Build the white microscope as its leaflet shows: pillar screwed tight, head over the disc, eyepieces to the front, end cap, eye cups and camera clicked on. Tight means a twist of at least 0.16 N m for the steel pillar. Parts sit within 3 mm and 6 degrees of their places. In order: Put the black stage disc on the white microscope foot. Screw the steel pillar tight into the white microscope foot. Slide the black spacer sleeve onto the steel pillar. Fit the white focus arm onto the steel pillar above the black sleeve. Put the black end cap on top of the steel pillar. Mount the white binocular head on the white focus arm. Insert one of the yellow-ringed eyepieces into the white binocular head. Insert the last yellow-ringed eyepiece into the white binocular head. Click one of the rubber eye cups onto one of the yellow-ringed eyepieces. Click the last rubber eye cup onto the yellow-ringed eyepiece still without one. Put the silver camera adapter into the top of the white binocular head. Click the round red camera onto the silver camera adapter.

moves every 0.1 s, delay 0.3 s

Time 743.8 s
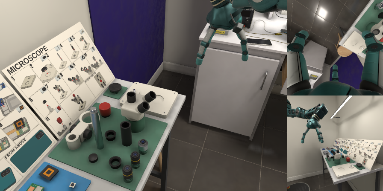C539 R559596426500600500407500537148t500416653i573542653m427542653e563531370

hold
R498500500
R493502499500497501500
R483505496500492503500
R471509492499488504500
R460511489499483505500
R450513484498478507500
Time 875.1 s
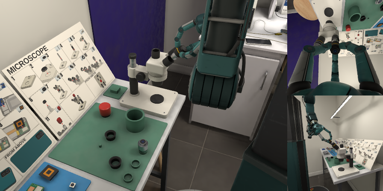C539 R533597433440576525427462443024t500480652i518510652m483510652e536573350

R494507502i481489489m519487488
R494507503m519487488
R494508503m519487488
R495507503m519487488
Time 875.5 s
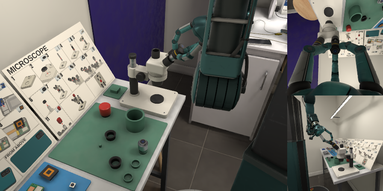C539 R530601434441576526427462443024t500480652i518510651m483510652e537572348

R496505503m519487488
R497503502m519487488
Rm519487488
Rt500516492i480488488m520487487
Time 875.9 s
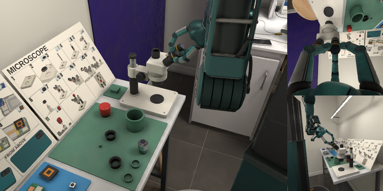C539 R528603435440576526427462443024t500480652i518510651m483510652e538572347

Rt500515493i481489489m519487489
Rt500512495i486492492m515490492
Rt500504499i495497498m505497498
Rt500499500i501500500m499500500
Rt500499500
Rt500498500i501501500m499501500
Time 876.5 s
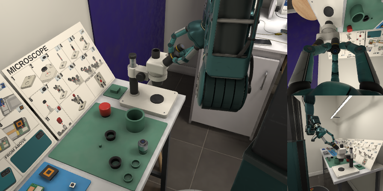C539 R528603435440576527427462443026t500479652i519511652m482510652e539572347

R500500500t500498500i501501500m498501500
R501499500t500494500i504503500m494503500
R506493498t500491500i509505500m491505500
R510487496
R509486496500499499500t500495500i504502500
R504488498500497497500
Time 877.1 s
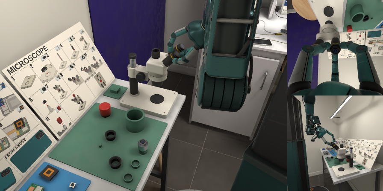C539 R528603435440576527427462443035t500474652i522513652m478513652e538572348

R494490503500496495500
R482492507500496493500
R469495512501495492500
R459498515501494492500
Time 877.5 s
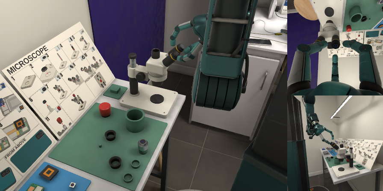C539 R530597434443578525427466441048t500467652i528516652m472516652e538573350

R453501516500494492500
R448504515500495492500
R446509511500494492500
R447513506500494492500
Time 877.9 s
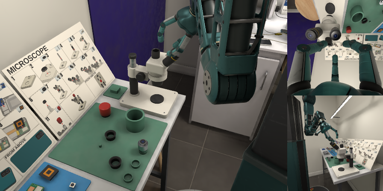C539 R517596439450584522428474435048t500467652i528516652m472516652e546575361

R452518499499494492500
R458522492499494492500
R465526484499494492500
R472530477499494492500
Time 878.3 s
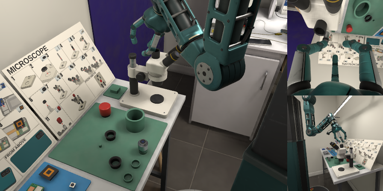C539 R495601443460590518431483430048t500467652i528516652m472516652e541576374

R479533470498494492500
R484535465498494492500
R488536462498494492500
R491536460497495493500
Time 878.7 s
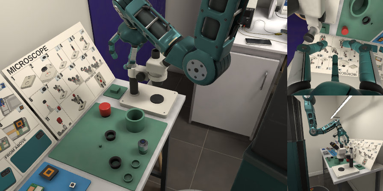C539 R481613435471595514435491424048t500467652i528516652m472516652e538576376

R492536461497496493500
R492536462497496492500
R490536465496495492500
R488536469496496493500
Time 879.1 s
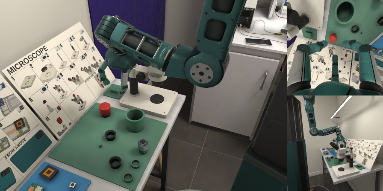C539 R476628419481598509441496420048t500467652i528516652m472516652e537576374

R488533476496496493500
R489529484497497493500
R492524491497498495500
R496519496498498497500
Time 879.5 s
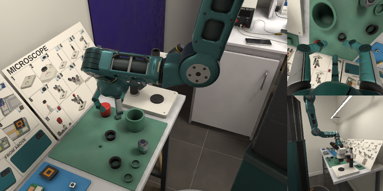C539 R472646403494600503446499416048t500467652i528516652m472516652e529575375

R499511499499499498500
hold
hold
hold
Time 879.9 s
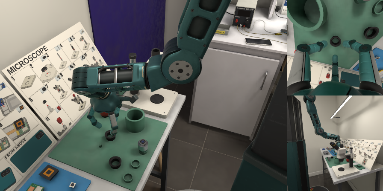C539 R470654401500600500448500414048t500467652i528516652m472516652e522573376

hold
hold
hold
R500501500
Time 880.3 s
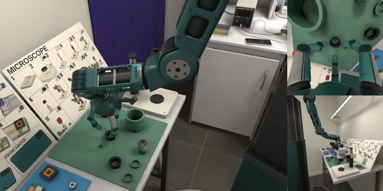C539 R470654401500600500448500415048t500467652i528516652m472516652e521573376

hold
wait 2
R500508500t500498500i502501500m498501500
R501517500
R500520500t500499500
